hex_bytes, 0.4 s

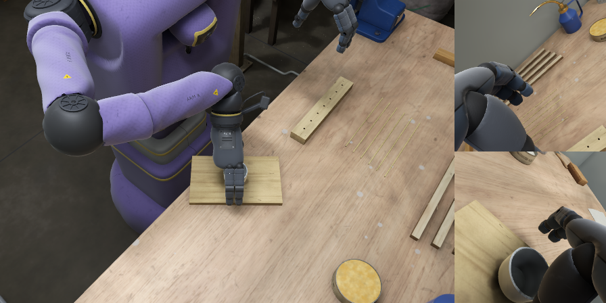R 18 691 420, 0 100 0, 0 0 -100, 83, tips 17 -31 90, 26 113 92, 7 113 92. L 181 456 591, 0 100 0, -78 0 63, 83, tips 17 11 104, 26 -92 107, 7 -92 107. Camera 729, 1 82 57, 100 -1 0

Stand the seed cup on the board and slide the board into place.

6127F788E800800800000800800800800800800800800800800800800800800800000800800800800800800800800800
